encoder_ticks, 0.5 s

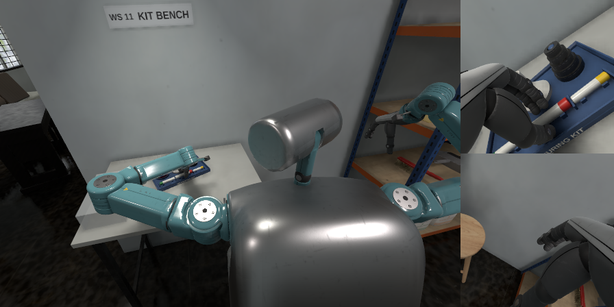R joints 134 89 -62 125 -81 103 -143, 415 -386 223, 0 0 -100, 100 0 0, 96, tips 15 -12 123, 21 106 124, 4 106 125. L joints 125 74 -107 126 43 -80 90, 577 383 30, 19 8 -98, -83 -52 -21, 25, tips 15 -24 124, 24 -64 126, 7 -65 126. Torso joints 105. Base. Camera -212 187 616, 85 -3 -53, -6 -100 -4
3574,3058,1347,3470,1125,3219,423,96,15,-12,123,21,106,124,4,106,125,3469,2891,830,3479,2535,1133,3071,25,15,-24,124,24,-64,126,7,-65,126,105,0,0,2048

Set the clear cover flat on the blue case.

3577,3056,1349,3469,1127,3223,423,96,15,-12,123,21,106,124,4,106,125,3562,2873,848,3481,2623,1051,3056,27,15,-25,125,24,-68,126,6,-69,126,104,0,0,2048
